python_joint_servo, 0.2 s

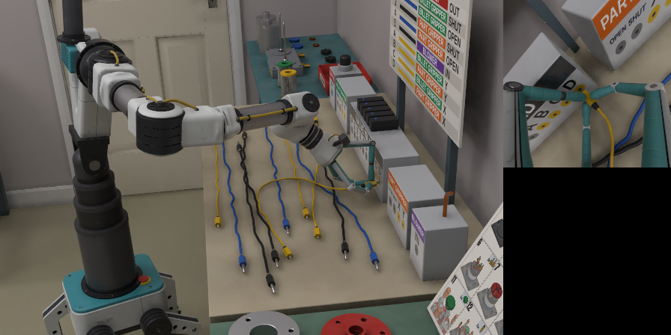R joints 87 92 -87 104 -131 49 36, 602 -603 31, 66 -35 -67, -72 -2 -69, 11, tips 0 -8 165, 12 6 166, -12 6 166. Torso joints 251. Base. Camera -250 -1905 877, 33 83 -45, 91 -40 -6
arm.servo_j([1.518, 1.613, -1.518, 1.821, -2.278, 0.864, 0.628])
arm.gripper.move(0.011)
arm.move_thumb(0.000, -0.008, 0.165)
arm.move_index(0.012, 0.006, 0.166)
arm.move_middle(-0.012, 0.006, 0.166)
torso.move(0.251)
base.move(0.000, 0.000, 0.000)

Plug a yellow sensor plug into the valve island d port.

arm.servo_j([1.520, 1.610, -1.515, 1.817, -2.273, 0.867, 0.623])
arm.gripper.move(0.000)
arm.move_index(0.006, 0.004, 0.164)
arm.move_middle(-0.006, 0.004, 0.163)
